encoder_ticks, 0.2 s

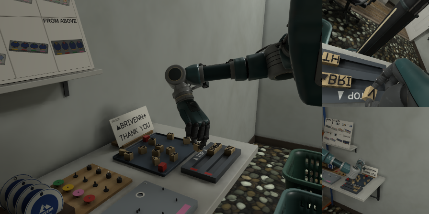R joints 27 58 -39 90 90 -104 -128, 371 -316 63, 2 1 -100, -85 52 -1, 10, tips 15 29 124, 15 64 126, 6 45 62, -11 43 56, -22 42 51. Torso joints 779. Base. Camera 87 390 412, 49 -83 -29, -87 -50 -3
2351,2707,1599,3069,3077,862,597,10,15,29,124,15,64,126,6,45,62,-11,43,56,-22,42,51,779,0,0,2048

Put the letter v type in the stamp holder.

2372,2727,1546,3090,3066,852,526,0,16,38,122,16,54,123,6,45,62,-11,43,55,-21,42,51,780,0,0,2048
